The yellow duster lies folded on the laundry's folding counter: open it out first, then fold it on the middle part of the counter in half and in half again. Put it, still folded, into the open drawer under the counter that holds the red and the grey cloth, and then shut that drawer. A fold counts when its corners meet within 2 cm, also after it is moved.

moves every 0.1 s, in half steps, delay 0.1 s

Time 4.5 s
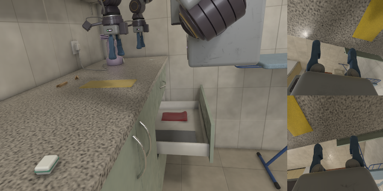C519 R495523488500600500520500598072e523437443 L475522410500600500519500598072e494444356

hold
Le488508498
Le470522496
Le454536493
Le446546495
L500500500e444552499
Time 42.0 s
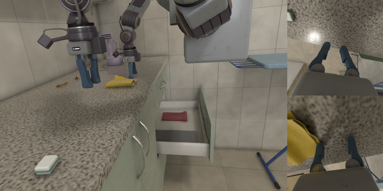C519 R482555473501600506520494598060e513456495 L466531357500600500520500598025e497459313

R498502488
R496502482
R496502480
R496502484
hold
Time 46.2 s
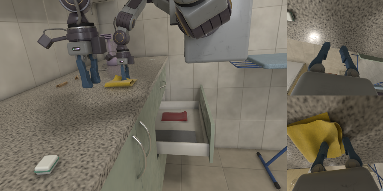C519 R474555458499600492520508598032e508459492 L466531357500600500520500598025e497459313

R498504492
R498504492498500500495
R500504492496500500490
R500504492496500500505
R500504494496500502506
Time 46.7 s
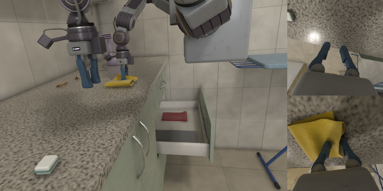C519 R474555457498599490520511597018e508459492 L466531357500600500520500598025e497459313

hold
hold
hold
hold
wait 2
R502500500514500496500
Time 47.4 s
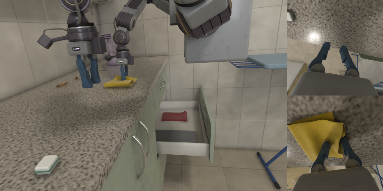C519 R474555456497599489519512597027e508459492 L466531357500600500520500598025e497459313

R500496500526500494490
R500496498528500494490
R500498496522500496490e483496458
R500500494514500496490
R500500494508500498491
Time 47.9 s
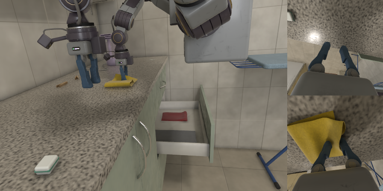C519 R474554456500600502520498598017e505458484 L466531357500600500520500598025e497459313

R498500492502500500491
R498502490500500500494
R498502490498500500500
R498504490496500500495
hold
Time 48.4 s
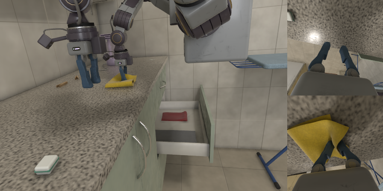C519 R473554454501600503520497598003e504458483 L466531357500600500520500598025e497459313

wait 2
R500502498
hold
R500502498
R500494496496500502500
R498482492490500504500
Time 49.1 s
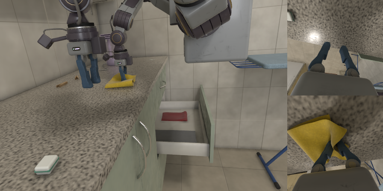C519 R473554454501600502520498598002e504458483 L466531357500600500520500598025e497459313

R498470486484500504500
R496460482480500504500
R494458472476500504500
R492456464474500506500
R491456454472500506500
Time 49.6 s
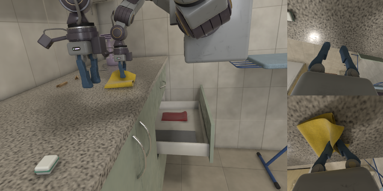C519 R473547450498599489520511597002e509456489 L466531357500600500520500598025e497459313

R489456448470500506500
R491462450474500504500
R491468458478500504500
R494478472
R496488484490500502500
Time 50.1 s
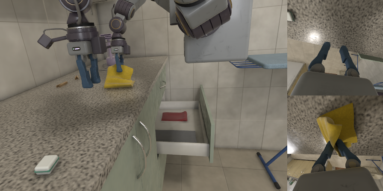C519 R471540441495596473519528594002e511456492 L466531357500600500520500598025e497459313

hold
hold
hold
hold
hold
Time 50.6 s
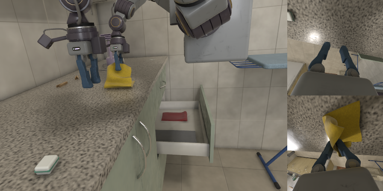C519 R471540440494595471519530593002e511456493 L466531357500600500520500598025e497459313

hold
hold
hold
hold
hold
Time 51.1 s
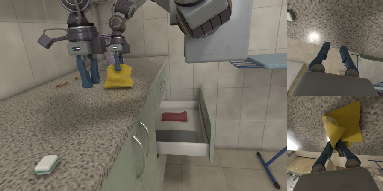C519 R471540440494595471519530593002e511456493 L466531357500600500520500598025e497459313

hold
hold
hold
hold
hold
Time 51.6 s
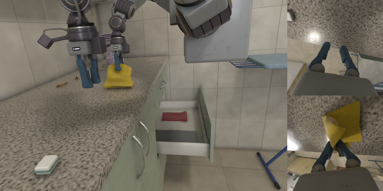C519 R471540440494595471519530593002e511456493 L466531357500600500520500598025e497459313

hold
hold
hold
hold
hold
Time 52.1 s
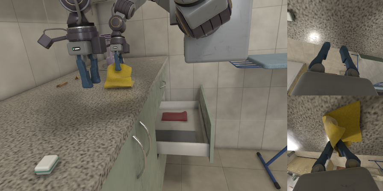C519 R471540440494595471519530593002e511456493 L466531357500600500520500598025e497459313

hold
hold
hold
hold
hold
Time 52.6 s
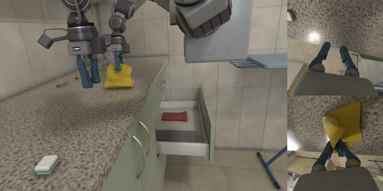C519 R471540440494595471519530593002e511456493 L466531357500600500520500598025e497459313

hold
hold
hold
hold
hold
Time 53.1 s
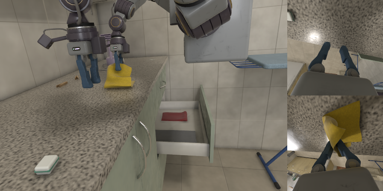C519 R471540440494595471519530593002e511456493 L466531357500600500520500598025e497459313

hold
hold
hold
hold
hold
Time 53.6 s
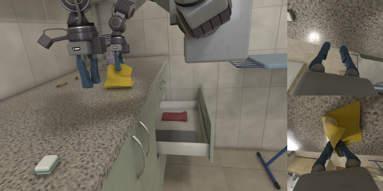C519 R471540440494595471519530593002e511456493 L466531357500600500520500598025e497459313

hold
hold
hold
hold
hold
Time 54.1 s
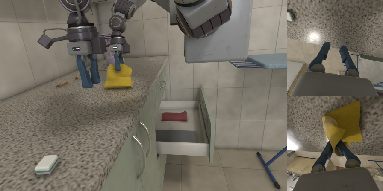C519 R471540440494595471519530593002e511456493 L466531357500600500520500598025e497459313

hold
hold
hold
hold
hold
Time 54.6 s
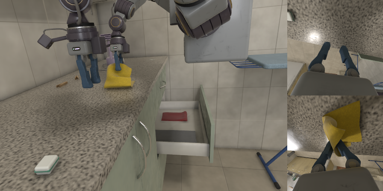C519 R471540440494595471519530594002e511456493 L466531357500600500520500598025e497459313

hold
hold
hold
hold
hold
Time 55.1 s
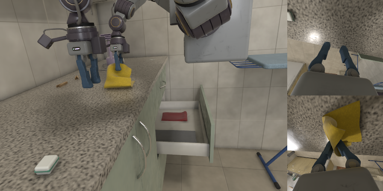C519 R471540440494595471519530594002e511456493 L466531357500600500520500598025e497459313

hold
hold
hold
hold
hold
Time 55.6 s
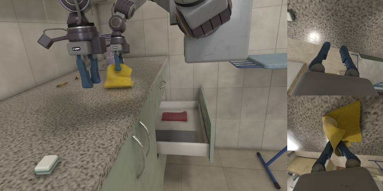C519 R471540440494595471519530593002e511456493 L466531357500600500520500598025e497459313

hold
hold
hold
hold
hold
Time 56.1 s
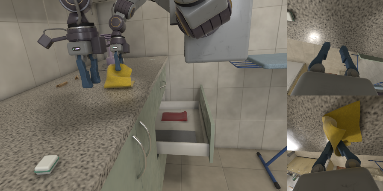C519 R471540440494595471519530593002e511456493 L466531357500600500520500598025e497459313

hold
hold
hold
hold
hold
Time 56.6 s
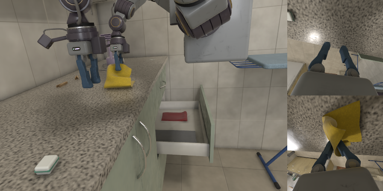C519 R471540440494595471519530594002e511456493 L466531357500600500520500598025e497459313

hold
hold
hold
hold
hold
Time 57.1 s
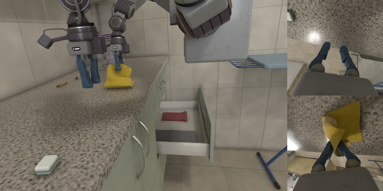C519 R471540440494595471519530594002e511456493 L466531357500600500520500598025e497459313

hold
hold
hold
hold
hold
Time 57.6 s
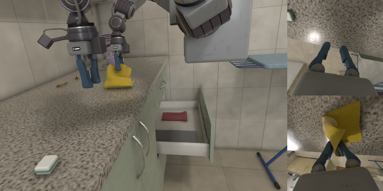C519 R471540440494595471519530594002e511456493 L466531357500600500520500598025e497459313

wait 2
R502506506506498500500
R502514514512496498500
R504524522520494496500
R504532528526492494500
R504534530528492494500
R504534526528494496500
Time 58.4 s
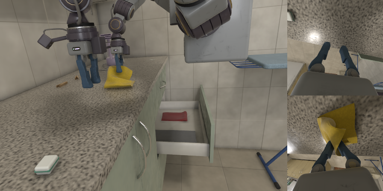C519 R471543444497598481516520597002e509456488 L466531357500600500520500598025e497459313

R504536522526494496500
R502538516522494498500
R502536514520496498500
R502532510516496498500
hold
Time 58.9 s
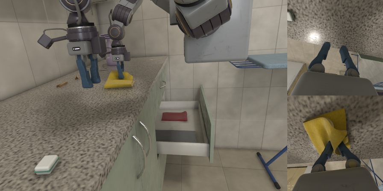C519 R472551448500600497513503599002e504457481 L466531357500600500520500598025e497459313

R500512504
hold
hold
hold
hold
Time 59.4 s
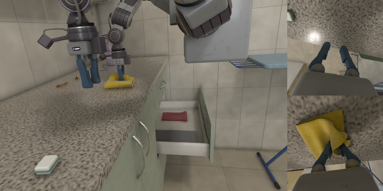C519 R472553448500600500512500599002e504457479 L466531357500600500520500598025e497459313

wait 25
R500500502500500500540
R502500504
R502500510
R502498516
R502498520
R502496522
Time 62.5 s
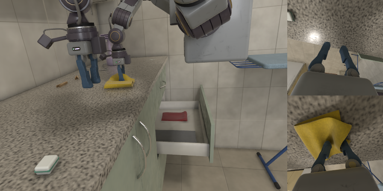C519 R472552451500600500512500599034e504457481 L466531357500600500520500598025e497459313

R504498520
R502498520
hold
hold
hold
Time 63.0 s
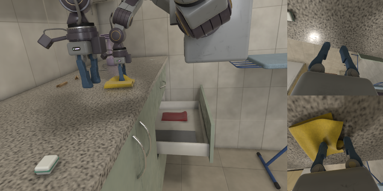C519 R472552453500600500512500599042e505457483 L466531357500600500520500598025e497459313

hold
R504500500494500500500
R508498500484498502500
R512496498472498504500
R516494496462496506500
R516494496460498506500
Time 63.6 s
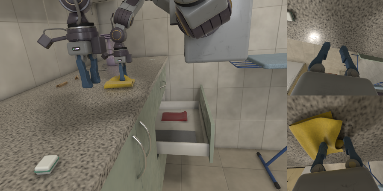C519 R473552453499600491511509599042e508457490 L466531357500600500520500598025e497459313

R516496496462498504500
R510506496470498504500
R506514496478500502500
hold
R502508498
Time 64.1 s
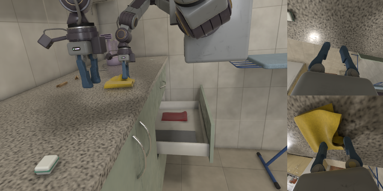C519 R476552452497595470510531595042e512462501 L466531357500600500520500598025e497459313

R504504500498506500500
R510502502498514500500e508508514
R516502504500526500500e514510522
R524502506500534500500e520506524
R528502506500540500500
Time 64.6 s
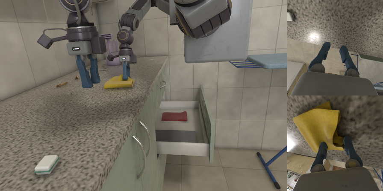C519 R477553453494595468517532593042e514463504 L466531357500600500520500598025e497459313

R530502504500542500500
R526502502500536500500
R522502502500528500500
R514502500
hold
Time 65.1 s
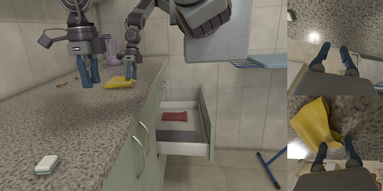C519 R482553454486595471539532586042e518462506 L466531357500600500520500598025e497459313

hold
hold
R502502500500502500500
hold
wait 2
R500484502
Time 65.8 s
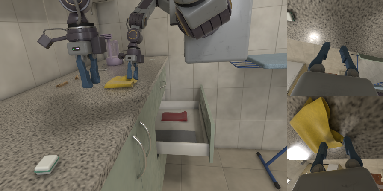C519 R482553454485595471541532585042e518462507 L466531357500600500520500598025e497459313

R498466506500498498500
R492462508508492496500
R488468508518486492500
R482480508528480490500
R480486506532476488500
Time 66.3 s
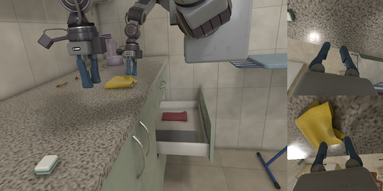C519 R481547455490597477537525590042e518457503 L466531357500600500520500598025e497459313

R478486506534472488500
R478488506534474488500
R480490504528478490500
R484494504522484492500
R490496502514490496500
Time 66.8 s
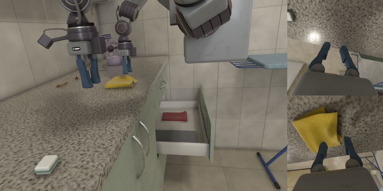C519 R477545456499600497522503597042e512452489 L466531357500600500520500598025e497459313

hold
hold
hold
hold
R498514500504500500500
R496528498506500498500
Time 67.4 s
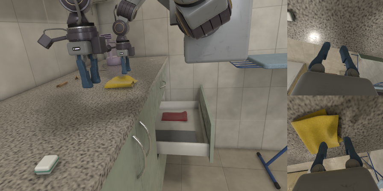C519 R476545456500600500520500598042e511452486 L466531357500600500520500598025e497459313

R494538498506500498500
R496538498
R498536500
R500532500502500500491
R498524498
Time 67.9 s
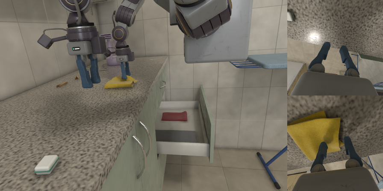C519 R476552456501600503520497598042e506456484 L466531357500600500520500598025e497459313

R498512496500500500481
R498506494500500500500
R498502492502500500478
R498502488
R498500486500500500491
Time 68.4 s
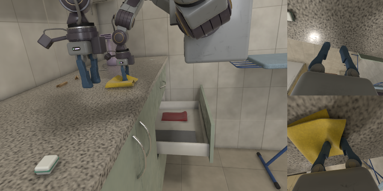C519 R475554455501600504520496598014e505457482 L466531357500600500520500598025e497459313

R498500484498500500493
R496500486496500502495
R496502486
R496502488496500502500
hold
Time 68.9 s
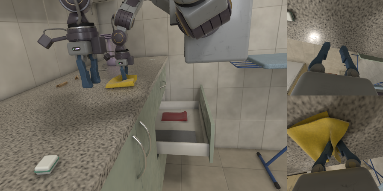C519 R475554452500600503520497598003e504457481 L466531357500600500520500598025e497459313

hold
R500502498498500500500
hold
hold
hold
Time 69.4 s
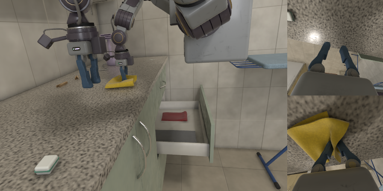C519 R475554452500600501520498598003e504457481 L466531357500600500520500598025e497459313

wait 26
R500498498
R498482494
R498462490
R496440486498500500500
R494424486
